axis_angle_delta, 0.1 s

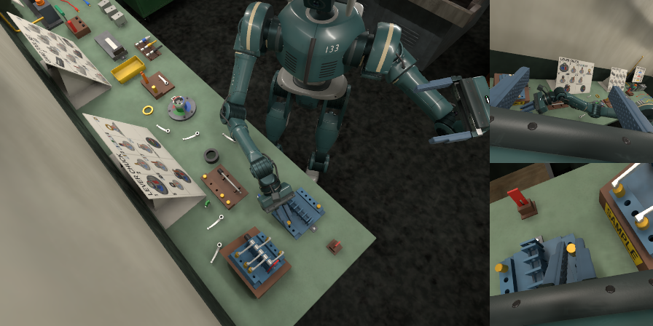R 618 74 69, 49 59 -64, 77 -64 0, 13. L 413 305 501, 44 -89 -7, -87 -45 22, 110. Base. Camera 888 92 1062, -39 -21 -90, -33 94 -7

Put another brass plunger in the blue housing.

right position: 0.1 0.5 -0.5; rotation: -0.07 0.04 1.00 0.4; gripper: 0.0
left position: 0.0 0.0 0.0
base: 0.0 0.0 0.0
